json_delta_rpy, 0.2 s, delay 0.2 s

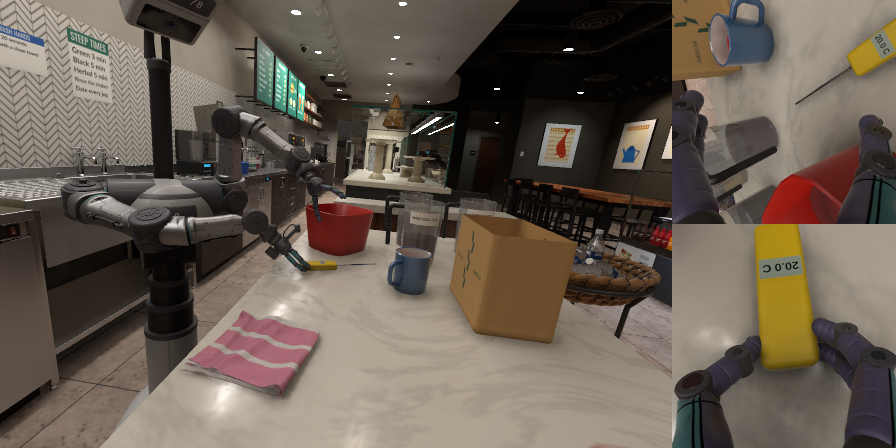R 357 260 884, 30 69 -66, 92 -40 0, 26, tips 0 -16 95, 8 21 97, -8 22 96. L 349 339 1032, 72 21 -66, -60 -29 -74, 83, tips 0 50 96, 8 -49 96, -8 -49 97. Camera 1007 -164 1176, -76 61 -22, 61 79 8

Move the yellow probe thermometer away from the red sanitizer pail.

{"right": {"position": {"x": -1.4, "y": -2.2, "z": 13.4}, "grip": 0.13}}
